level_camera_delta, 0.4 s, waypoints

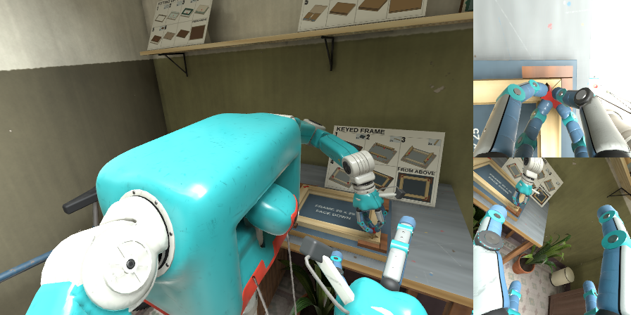R 171 264 212, 65 24 72, 76 -7 -65, 126, tips 0 -73 123, 72 0 123, 0 72 123, -72 0 123. L 390 533 626, 25 94 -22, 22 -27 -94, 3, tips 0 9 123, 16 0 123, 0 -8 123, -16 0 123. Base. Camera 620, -3 39 92, 100 8 0

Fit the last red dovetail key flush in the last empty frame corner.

R500500500 L502517503499498502497t500489494i484502492m499514491r517502491
